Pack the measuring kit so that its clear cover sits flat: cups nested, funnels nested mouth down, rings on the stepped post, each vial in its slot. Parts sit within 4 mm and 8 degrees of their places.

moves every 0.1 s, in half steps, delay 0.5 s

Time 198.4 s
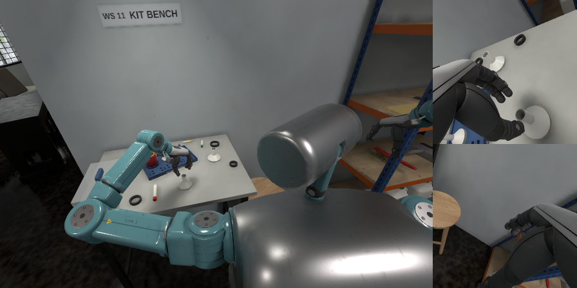C532 R643598392500600500494500600096t515488623i521606624m504606625e686598331 L460632407501600500441501419041t515481624i524425626m507425625e417605326

L500514500
L500518500
L498518499
L498518499
L500520500
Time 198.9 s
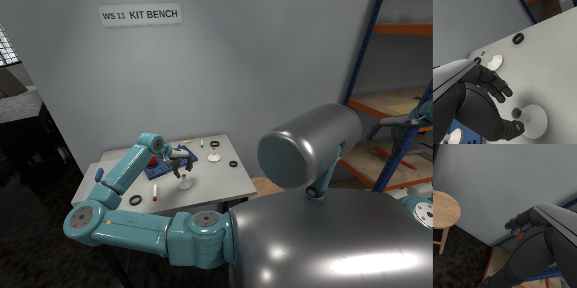C532 R643598392500600500494500600096t515488623i521606624m504606625e686598331 L460633407501600500441501419041t515481624i524425626m507425625e417606326

L500518500
L500514500
hold
L500502500
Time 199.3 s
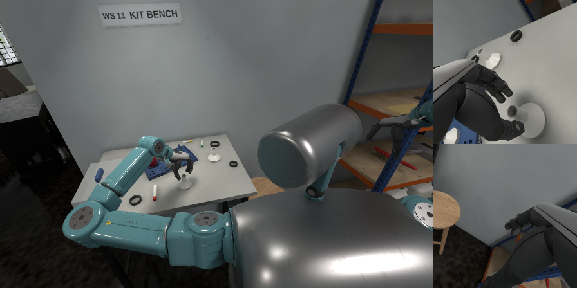C532 R643598392500600500494500600096t515488623i521606624m504606625e686598331 L460637407501600500441501419041t515481624i524425626m507425625e416606325

hold
Lt500494500i500506500m500504500
hold
Lt500494500i500506500m500504500
